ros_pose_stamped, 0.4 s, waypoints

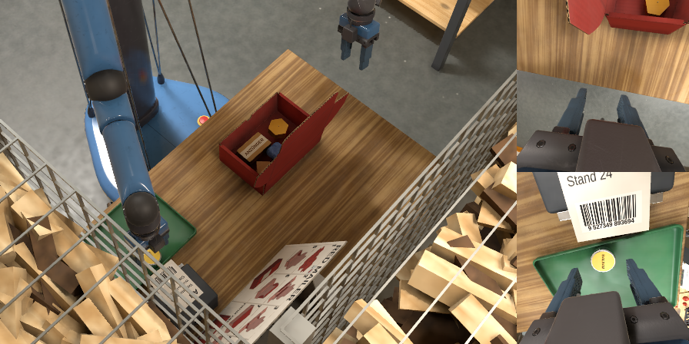R 514 -460 842, 0 0 -100, -6 -100 0, 71. L 560 242 970, 20 -18 -96, -98 3 -21, 50. Base. Camera 1129 -846 2503, -30 38 -87, 74 67 4
right_pose: {position: {x: 0.5139, y: -0.4599, z: 0.8420}, orientation: {x: -1.000, y: 0.028, z: 0.002, w: 0.001}}
right_gripper: {position: 0.0709}
left_pose: {position: {x: 0.5596, y: 0.2419, z: 0.9698}, orientation: {x: -0.685, y: 0.716, z: -0.137, w: 0.011}}
left_gripper: {position: 0.0498}
base: {forward: 0.0000, left: 0.0000, turn_left: 0.000}

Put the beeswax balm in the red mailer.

right_pose: {position: {x: 0.5125, y: -0.4611, z: 0.8027}, orientation: {x: -1.000, y: 0.028, z: -0.001, w: -0.002}}
right_gripper: {position: 0.0710}
left_pose: {position: {x: 0.5595, y: 0.2421, z: 0.9699}, orientation: {x: -0.685, y: 0.716, z: -0.137, w: 0.010}}
base: {forward: 0.0002, left: -0.0001, turn_left: 0.000}
